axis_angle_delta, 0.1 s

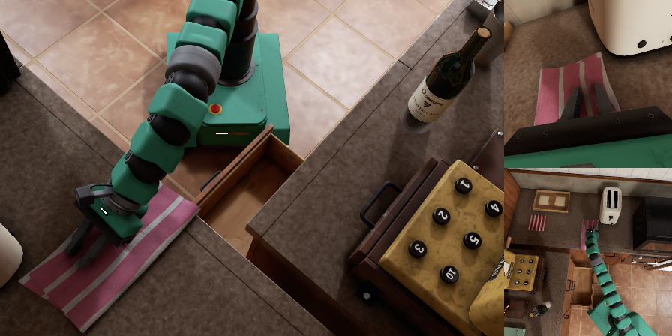R 898 -378 919, 54 -59 -59, -74 -67 0, 26. Camera 1171 -200 1874, -41 14 -90, 8 99 12

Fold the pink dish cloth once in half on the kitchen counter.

position: -0.1 0.2 1.5; rotation: 0.41 0.62 -0.67 0.4
